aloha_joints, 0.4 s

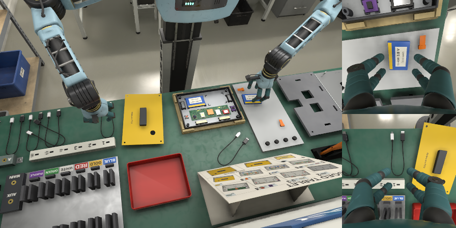R joints 73 80 -95 101 88 -83 -70, 361 -422 941, -25 -1 -97, -2 100 0, 31, tips 19 -24 131, 19 24 131, -19 24 131, -19 -24 131. L joints 81 72 -124 126 -121 59 -123, 310 273 863, 0 0 -100, -99 12 0, 60, tips 19 38 131, 19 -38 131, -19 -38 131, -19 38 131. Torso joints 800. Base. Camera 797 -270 1631, -49 14 -86, 20 98 5
[1.406, 1.250, -2.157, 2.193, -2.105, 1.025, -2.148, 0.54, 0.019, 0.038, 0.131, 0.019, -0.038, 0.131, -0.019, -0.038, 0.131, -0.019, 0.038, 0.131, 1.277, 1.401, -1.652, 1.763, 1.533, -1.452, -1.222, 0.28, 0.019, -0.024, 0.131, 0.019, 0.024, 0.131, -0.019, 0.024, 0.131, -0.019, -0.024, 0.131, 0.800, 0.000, 0.000, 0.000]

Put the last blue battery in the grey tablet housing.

[1.404, 1.243, -2.156, 2.191, -2.106, 1.025, -2.141, 0.54, 0.019, 0.039, 0.131, 0.019, -0.038, 0.131, -0.019, -0.038, 0.131, -0.019, 0.038, 0.131, 1.277, 1.400, -1.652, 1.762, 1.533, -1.452, -1.222, 0.28, 0.019, -0.024, 0.131, 0.019, 0.023, 0.131, -0.019, 0.024, 0.131, -0.019, -0.023, 0.131, 0.800, 0.000, 0.000, 0.000]
